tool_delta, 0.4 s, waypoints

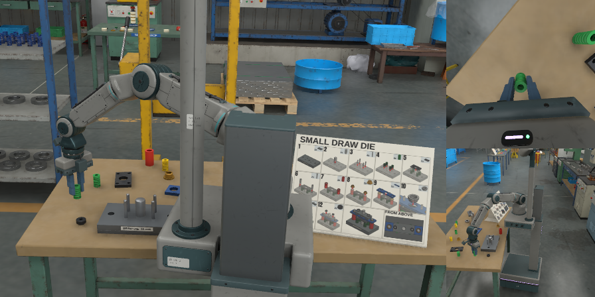R -454 745 1475, 0 100 0, 60 0 80, 24. Base. Camera 809, 1 37 93, 100 -3 0

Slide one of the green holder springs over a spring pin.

R371533439500500492490 B500500500
